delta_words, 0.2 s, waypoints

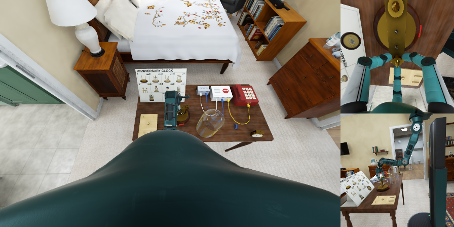R 32 760 451, 1 100 0, -36 0 -93, 30, tips 0 -24 152, 20 12 152, -20 12 152. Base. Head -3 62. Camera 917, 0 89 46, 100 0 0

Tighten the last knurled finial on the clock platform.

R right 1 ccw 7 open 1t500501500i500500500m500500500 B500500500
